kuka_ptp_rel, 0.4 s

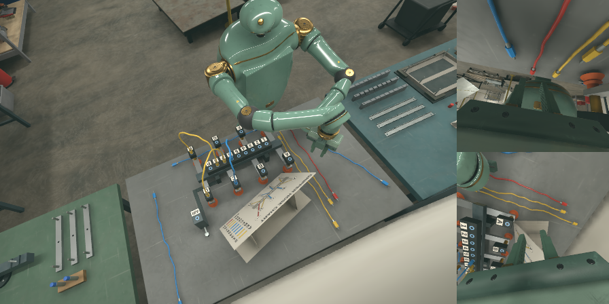R joints 102 11 -78 60 133 -134 -15, 583 -95 272, 3 -8 -100, 92 39 0, 30. L joints 78 12 -95 88 156 -123 110, 296 33 73, -69 13 -71, -19 -98 0, 30. Torso joints 346. Base. Camera 816 -539 1087, -47 16 -87, 52 84 -13

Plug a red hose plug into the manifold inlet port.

L: PTP_REL {A1 -4.28, A2 1.57, A3 -0.86, A4 4.62, A5 -6.21, A6 3.90, A7 0.34}
